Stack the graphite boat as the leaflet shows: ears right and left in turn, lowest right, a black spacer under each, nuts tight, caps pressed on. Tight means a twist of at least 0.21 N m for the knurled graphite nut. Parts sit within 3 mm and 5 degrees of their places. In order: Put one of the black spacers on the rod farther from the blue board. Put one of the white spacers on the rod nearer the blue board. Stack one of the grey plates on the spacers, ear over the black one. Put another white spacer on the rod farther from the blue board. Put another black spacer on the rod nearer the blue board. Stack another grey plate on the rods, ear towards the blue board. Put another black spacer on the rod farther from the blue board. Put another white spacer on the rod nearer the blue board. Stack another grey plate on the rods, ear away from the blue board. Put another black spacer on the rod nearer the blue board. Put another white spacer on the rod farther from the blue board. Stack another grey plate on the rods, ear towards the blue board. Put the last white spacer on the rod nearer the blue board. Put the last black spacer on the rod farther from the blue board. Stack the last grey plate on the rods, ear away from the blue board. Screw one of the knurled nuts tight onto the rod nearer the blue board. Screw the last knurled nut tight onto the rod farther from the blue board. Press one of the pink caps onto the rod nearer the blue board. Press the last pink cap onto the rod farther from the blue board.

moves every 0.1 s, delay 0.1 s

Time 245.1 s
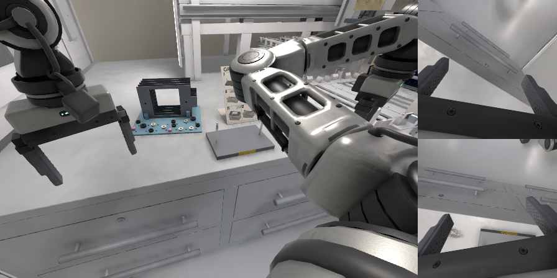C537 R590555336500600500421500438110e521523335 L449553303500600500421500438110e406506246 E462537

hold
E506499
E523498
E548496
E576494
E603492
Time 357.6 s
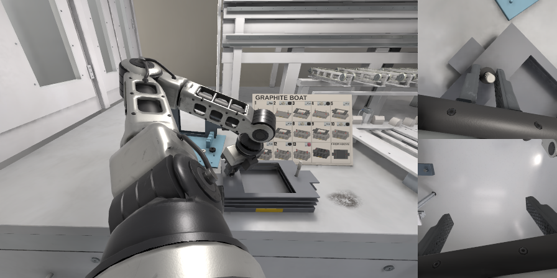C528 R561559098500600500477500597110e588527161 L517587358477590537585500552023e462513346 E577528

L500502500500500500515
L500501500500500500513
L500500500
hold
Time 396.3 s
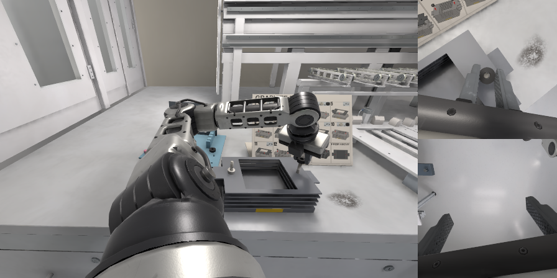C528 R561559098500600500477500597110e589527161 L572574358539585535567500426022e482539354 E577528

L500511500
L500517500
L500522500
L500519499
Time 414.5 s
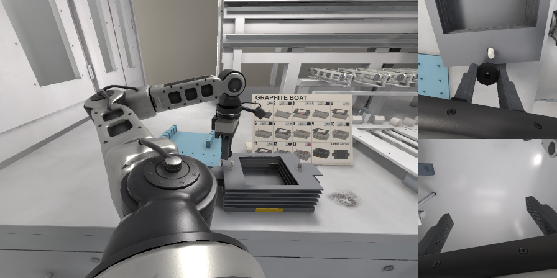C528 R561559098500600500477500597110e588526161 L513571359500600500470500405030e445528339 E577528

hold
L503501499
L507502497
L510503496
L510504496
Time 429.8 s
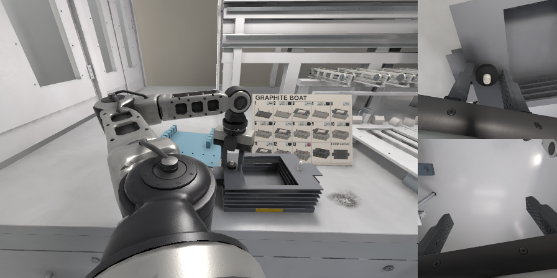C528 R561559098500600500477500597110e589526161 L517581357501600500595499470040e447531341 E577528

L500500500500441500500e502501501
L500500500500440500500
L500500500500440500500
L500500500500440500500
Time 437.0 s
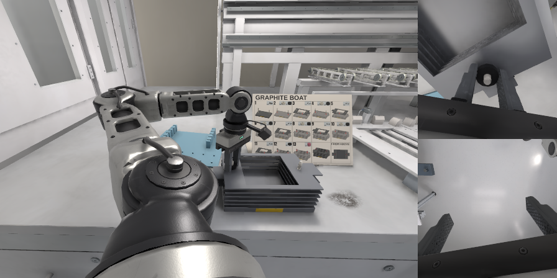C528 R561559098500600500477500597110e588526161 L517581357499600500429499429029e447528342 E577528

L500500500500553500500e499502500
L500500500500559500500
L500500500500560500500e499503500
L500500500500560500500
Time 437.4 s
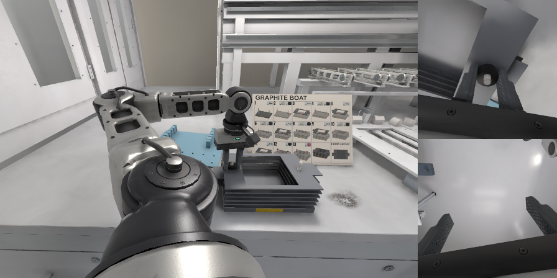C528 R561559098500600500477500597110e589526161 L517581357500600500400500493029e447529341 E577528

L500500500500560500500
L500500500500560500500e499504500
L501500500500559500500
L501500500500559500500
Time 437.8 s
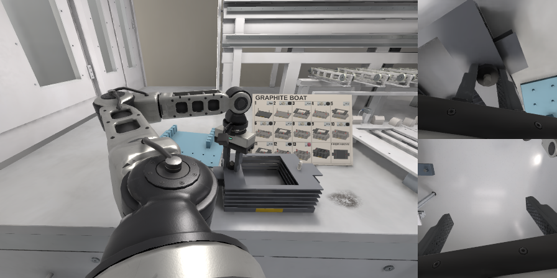C528 R561559098500600500477500597110e588526161 L517581357500600500432500573029e447530342 E577528

L501500500500560500500
L501500500500560500500e499502500
L501500500500560500500
L501500500500560500500
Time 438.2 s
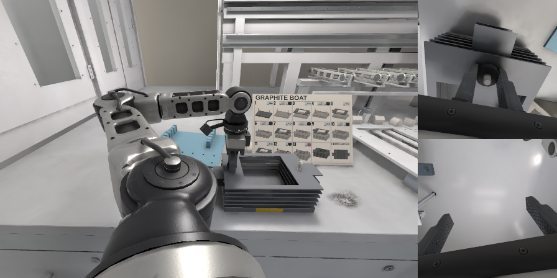C528 R561559098500600500477500597110e589526161 L517581358500600500514500599029e447530342 E577528

L501500500500560500500e499502500
L501500500500560500500
L501500500500559500500e499502500
L501500500500559500500
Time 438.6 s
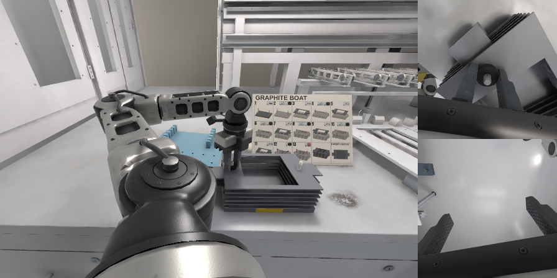C528 R561559098500600500477500597110e589526161 L517581358500600500586500551029e447531341 E577528

L501500500500560500500e499502500
L500500499500560500500
L500500499500558500500e499504500
L500500499500547500500
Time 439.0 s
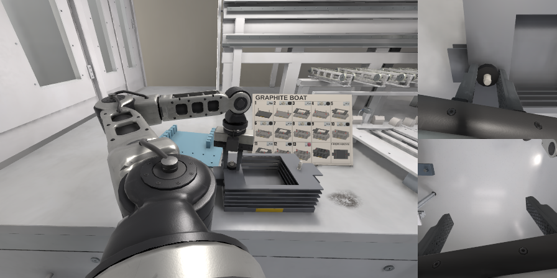C528 R561559098500600500477500597110e589526161 L517581358500600500594500466029e447531341 E577528

L500500500500534500500
L500500500500519500500
hold
hold
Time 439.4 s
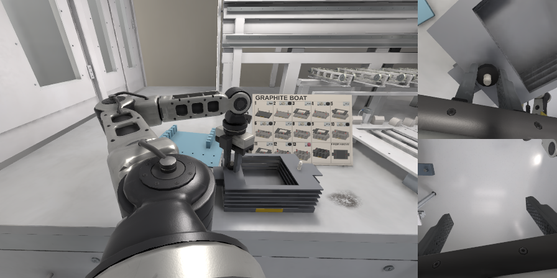C528 R561559098500600500477500597110e588526161 L517581358500600500564500423029e447532342 E577528

hold
L500500500500488500515
L500500500500475500511
L500500500500462500500
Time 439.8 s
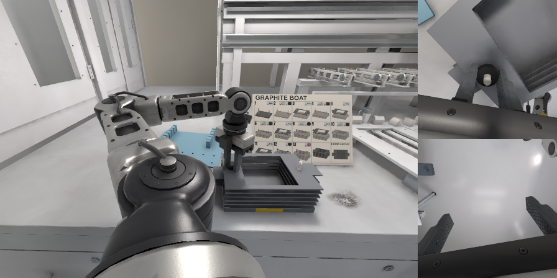C528 R561559098500600500477500597110e589526161 L517581358500600500568500427034e447532342 E577528

L500500500500452500500e500500500
L500500500500446500500
L500500500500445500500e502502501
L500500500500446500500
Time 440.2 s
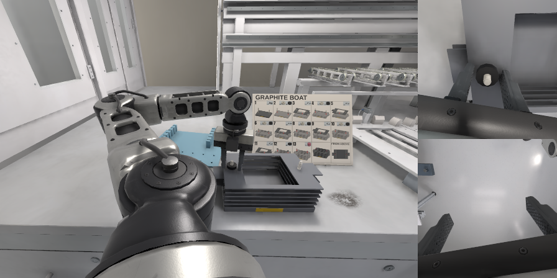C528 R561559098500600500477500597110e588526161 L517581358500600500599500485040e447531341 E577528

L500500500500446500500
L500500500500445500500
L500500500500445500500e500499500
L500500500500445500500
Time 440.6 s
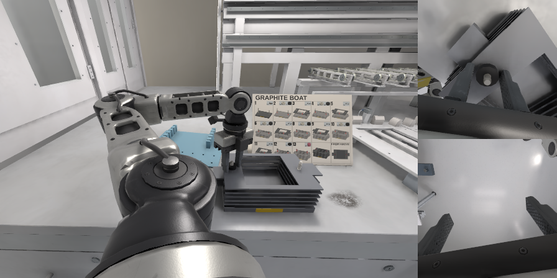C528 R561559098500600500477500597110e588526161 L518581358500600500579500562040e447530341 E577528

L500500500500446500500
L500500500500446500500e502501501
L500500500500447500500
L500500500500456500500
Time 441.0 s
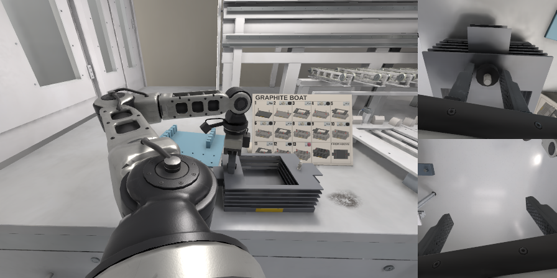C528 R561559098500600500477500597110e588526161 L518581358500600500499500600040e447530342 E577528

L500500500500470500460
L500500500500493500500
L500500500500514500500
L500500500500531500500e500502500
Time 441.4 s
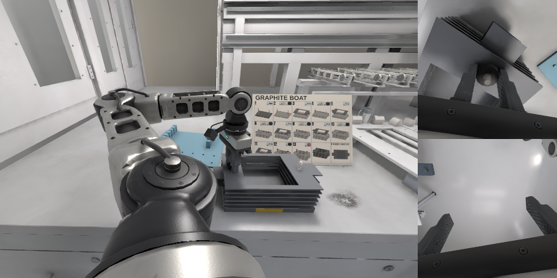C528 R561559098500600500477500597110e589526161 L518581358500600500467499594031e447530342 E577528

L500500500499539500500
L500500500499535500500
L500500500500525500500
L500500500500514500500
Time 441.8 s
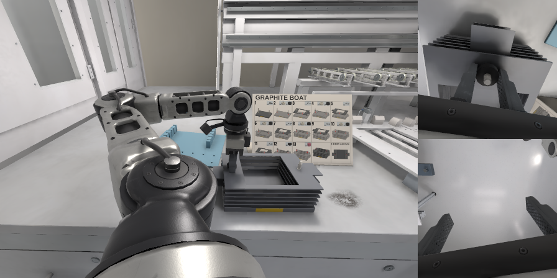C528 R561559098500600500477500597110e588526161 L518581358500600500515500599031e447530342 E577528

hold
hold
L500500500500511500500e499503500
L500500500500522500500
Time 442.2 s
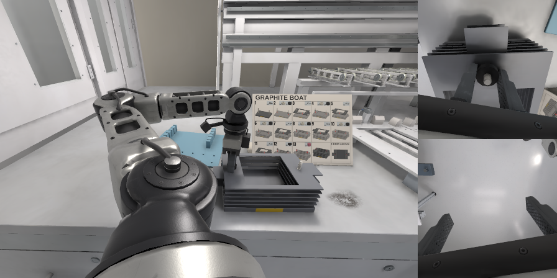C528 R561559098500600500477500597110e588526161 L518581357500600501527499596031e447530341 E577528

L500500500500526500500
L500500500500527500500
L500500500500527500500
L500500500500527500500e502504501
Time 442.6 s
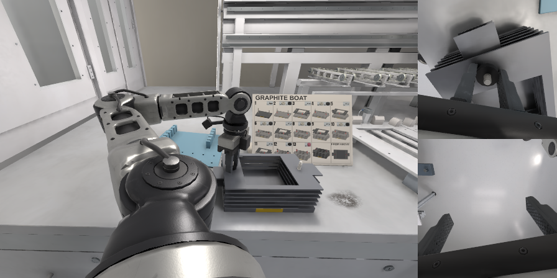C528 R561559098500600500477500597110e588526161 L518581357500600501559499581031e447530341 E577528

L500500500500527500500
L500500500500527500500
L500500500500527500500
L500500500500527500500
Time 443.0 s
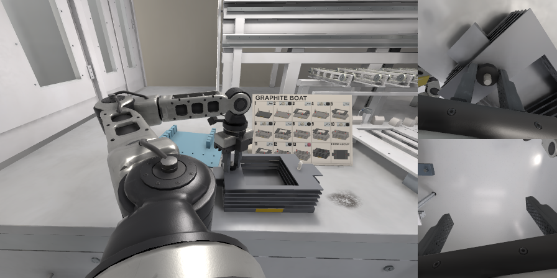C528 R561559098500600500477500597110e589526161 L517582357500600500586499552031e447531341 E577528

L500500500500527501500
L500499500500526501500
L500499500500520500500
L500500500500514500500
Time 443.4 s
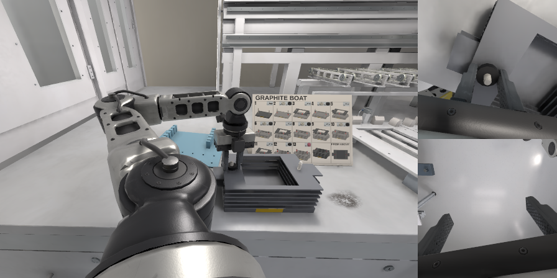C528 R561559098500600500477500597110e588526161 L517581357500600500599500512031e447531341 E577528

L500500500500511500500
L500500500500510500500e502505501
L500500500500509500500
L501500500500510500500
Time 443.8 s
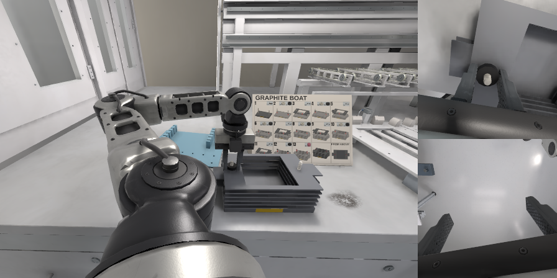C528 R561559098500600500477500597110e588526161 L517581357500600500600500496030e447532342 E577528

L501500500500516500500
L500500500500521500500
L500500500500515500500
hold
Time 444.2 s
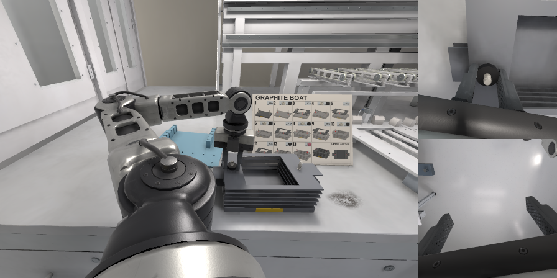C528 R561559098500600500477500597110e589526161 L517581357500600500597500476029e447531342 E577528

hold
L501500500500490500514
L501500500500476500512
L500500500500460500500
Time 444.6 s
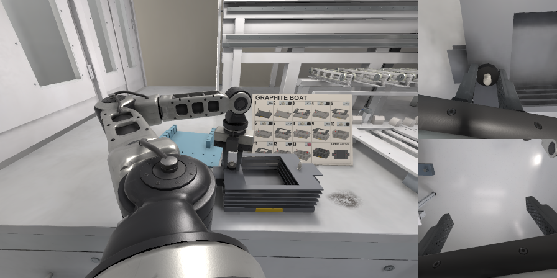C528 R561559098500600500477500597110e589526161 L517581357500600500597500477029e447531342 E577528

L500500500500448500500e499501500
L500499500500443500500
L500499500500443500500
L500500500500443500500e500499500
